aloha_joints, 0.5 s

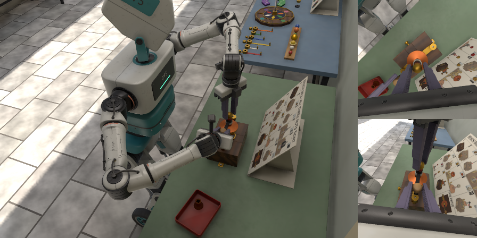R joints 81 60 -79 109 -52 55 -54, 430 -75 201, -1 82 -57, 100 1 0, 29. L joints 114 13 -96 89 113 -90 43, 429 10 223, 0 1 -100, 52 86 0, 35. Torso joints 328. Base. Camera 650 -856 1093, -33 62 -71, 92 39 -8
[1.987, 0.230, -1.682, 1.551, 1.976, -1.574, 0.753, 0.27, 1.413, 1.044, -1.386, 1.907, -0.901, 0.965, -0.942, 0.23, 0.328, 0.000, 0.000, 0.000]

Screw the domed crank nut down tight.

[2.101, 0.209, -1.829, 1.548, 2.098, -1.467, 1.885, 0.27, 1.413, 1.044, -1.386, 1.907, -0.901, 0.965, -0.942, 0.23, 0.328, 0.000, 0.000, 0.000]
